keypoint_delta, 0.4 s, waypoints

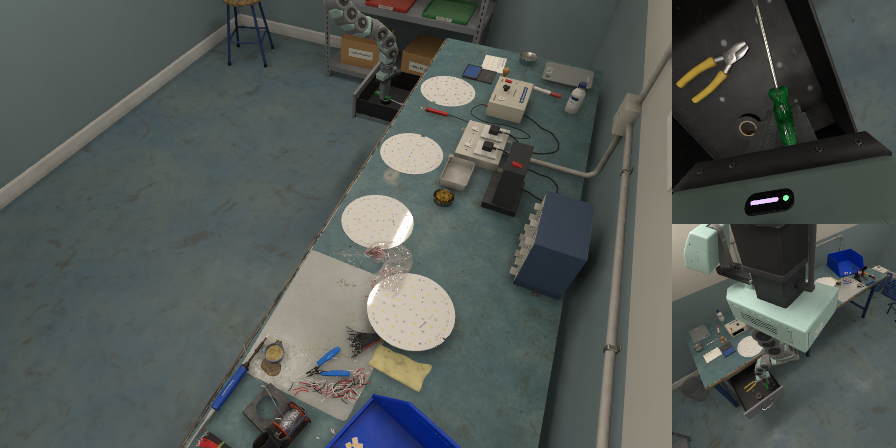R 245 1333 2026, 0 100 0, -65 0 -76, 26. Base. Camera 1939, 0 76 65, 100 0 0

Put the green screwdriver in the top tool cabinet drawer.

R499512500485500480519500520 B500500500
